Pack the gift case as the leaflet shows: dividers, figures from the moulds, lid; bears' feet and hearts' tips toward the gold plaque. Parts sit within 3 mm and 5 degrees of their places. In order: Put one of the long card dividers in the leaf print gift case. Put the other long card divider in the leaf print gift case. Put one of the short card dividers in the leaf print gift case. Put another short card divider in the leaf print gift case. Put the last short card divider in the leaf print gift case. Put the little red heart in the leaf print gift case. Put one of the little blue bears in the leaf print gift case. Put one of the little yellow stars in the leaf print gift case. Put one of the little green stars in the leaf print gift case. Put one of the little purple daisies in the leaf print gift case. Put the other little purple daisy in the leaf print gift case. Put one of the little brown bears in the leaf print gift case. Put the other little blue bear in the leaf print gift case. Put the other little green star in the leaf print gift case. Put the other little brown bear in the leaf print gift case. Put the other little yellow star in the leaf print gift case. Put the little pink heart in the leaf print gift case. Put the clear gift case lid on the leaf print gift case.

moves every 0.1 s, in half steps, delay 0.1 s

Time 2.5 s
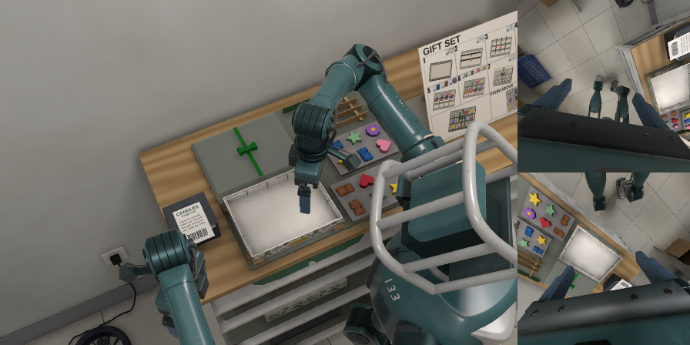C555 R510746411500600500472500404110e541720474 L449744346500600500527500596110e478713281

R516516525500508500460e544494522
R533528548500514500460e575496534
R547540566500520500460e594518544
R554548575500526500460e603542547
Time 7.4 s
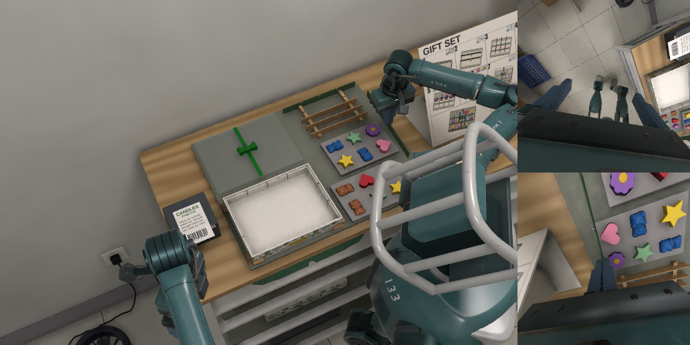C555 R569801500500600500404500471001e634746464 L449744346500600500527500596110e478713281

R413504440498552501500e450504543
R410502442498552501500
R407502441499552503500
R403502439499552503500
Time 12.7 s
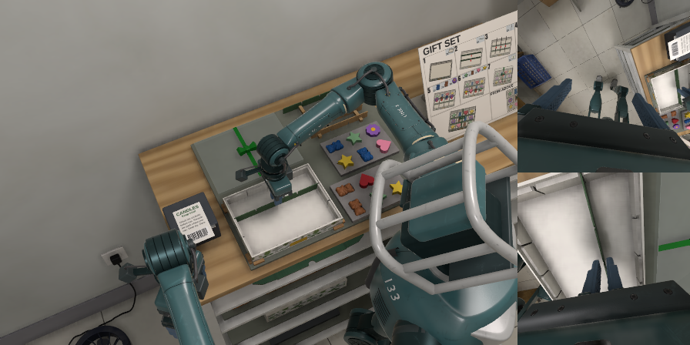C555 R489811447500600500460500592012e554743484 L449744346500600500527500596110e478712281

R506458540
R513474570
R519486594
R524496608
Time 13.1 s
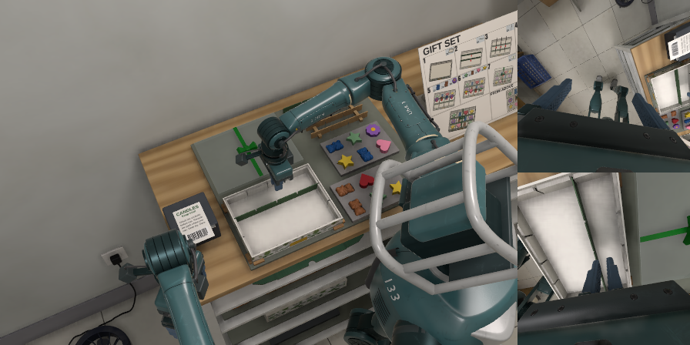C555 R491803455500600500460500592012e559741485 L449744345500600500527500596110e478712281

R525500609
R525500614e544496506 Le502500499
R523498615
R521496616
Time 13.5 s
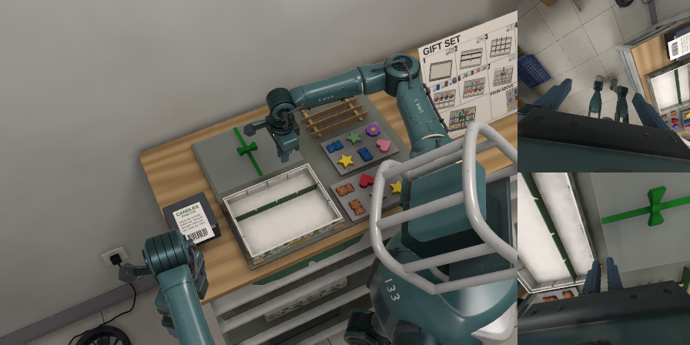C555 R496802478500600499460501592012e570741487 L449744346500600500527500596110e478712281

R526496616
R530500611
R531504608
R530504611
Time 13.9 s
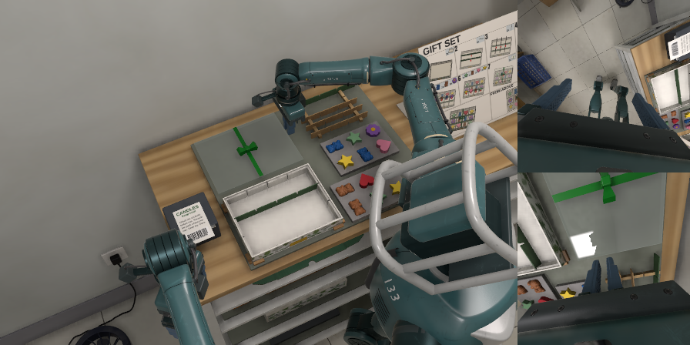C555 R501801501500600499460501592012e575741488 L449744346500600500527500596110e479712281

R526504611
R520506605
R516508601
R511508576
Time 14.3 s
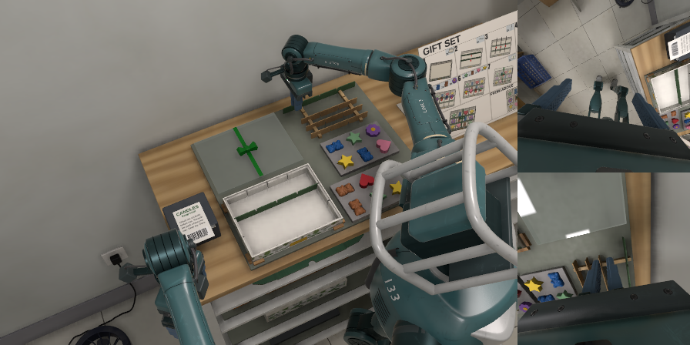C555 R507802524500600499460501592012e572742487 L449744346500600500527500596110e479712281

R508508548
R503504523
hold
hold
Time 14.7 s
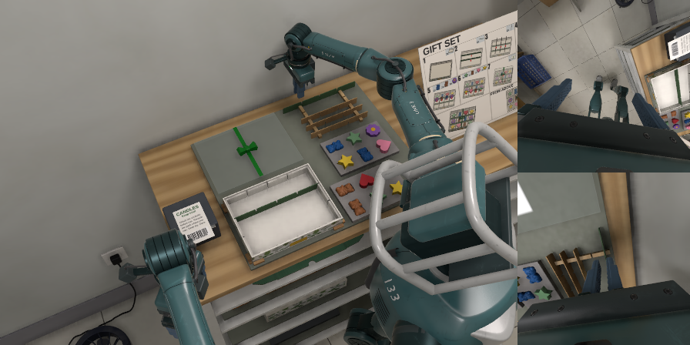C555 R509804536500600499460501592012e566743487 L449744346500600500527500596110e479712281

hold
hold
R509506504
R522512511
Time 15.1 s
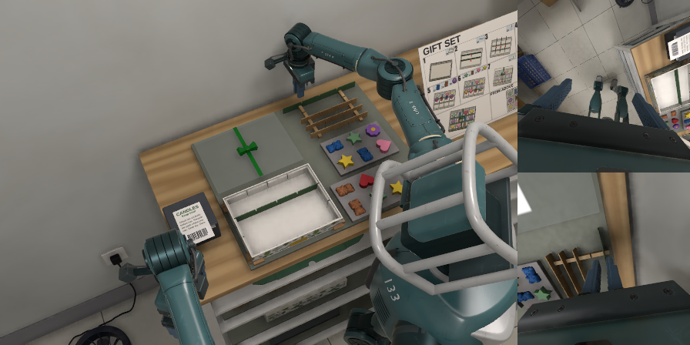C555 R509804536500600500460500592012e566743487 L449744346500600500527500596110e479712281

R540522519
R553528526
R556534529
R549536528
